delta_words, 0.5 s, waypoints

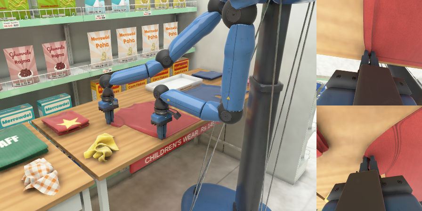R -270 639 1273, -1 100 0, 72 1 70, 9. L 9 639 1108, 0 100 0, 72 0 69, 8. Base. Camera 1454, -1 40 92, 100 1 0

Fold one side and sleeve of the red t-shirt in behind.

R right 4 down 2 away 4 tipright 1 close 3 L right 4 down 2 away 4 tipaway 0 close 3 B500500500
